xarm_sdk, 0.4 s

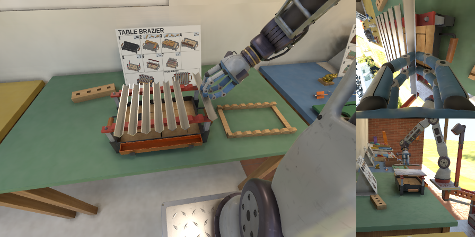R 688 28 186, 0 71 -71, 0 -71 -71, 0, tips 18 -6 146, 18 6 147, -18 6 146, -18 -6 146. Base. Camera 308 179 503, 65 -9 -76, -14 -99 0
arm.set_servo_cartesian([688.2, 28.1, 185.6, -135.0, 0.1, -0.3])
arm.set_gripper_position(0)
arm.move_thumb(18.4, -5.9, 146.4)
arm.move_index(18.4, 6.4, 146.6)
arm.move_middle(-18.4, 6.4, 146.1)
arm.move_ring(-18.4, -6.1, 145.6)
base.move(0.0, 0.0, 0.0)

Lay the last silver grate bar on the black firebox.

arm.set_servo_cartesian([690.0, 60.6, 175.1, -134.6, -0.1, 0.2])
arm.set_gripper_position(1)
arm.move_thumb(18.4, 7.4, 140.0)
arm.move_index(18.4, -14.3, 135.7)
arm.move_middle(-18.4, -12.5, 136.6)
arm.move_ring(-18.4, 10.8, 137.4)
base.move(0.0, 0.1, 0.0)
